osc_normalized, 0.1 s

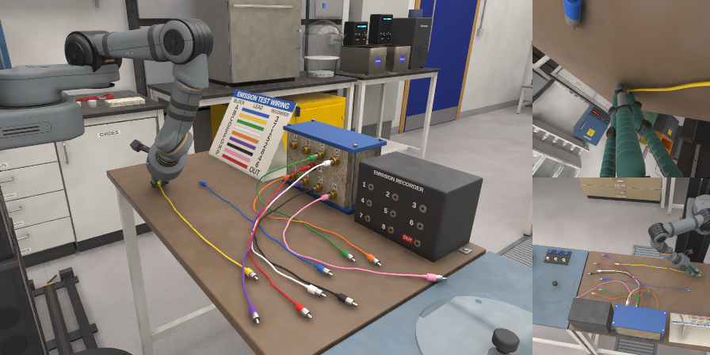R 349 26 20, 7 76 -64, -6 -64 -77, 16. Base. Camera 2 -1072 473, 53 77 -37, 82 -57 0

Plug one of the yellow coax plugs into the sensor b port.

[0.005, -0.006, 0.023, 0.000, 0.000, 0.000, 0.99, 0.000, 0.000, 0.000]
